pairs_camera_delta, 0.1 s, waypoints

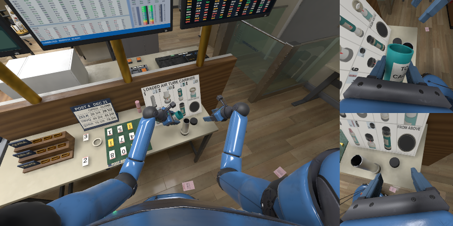R 253 15 833, -38 13 91, 75 -54 39, 77. L 35 33 813, 58 13 81, 37 84 -40, 53. Base. Camera 848, 0 -60 -80

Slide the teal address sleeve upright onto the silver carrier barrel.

R: position x=+0 y=+1 z=+0 rotation rx=+0.2 ry=+0.1 rz=+0.1 | L: position x=+25 y=-19 z=-21 rotation rx=+4.0 ry=+9.7 rz=-11.1 grip=-8 | base forward=+1 left=+0 turn_left=+0.0
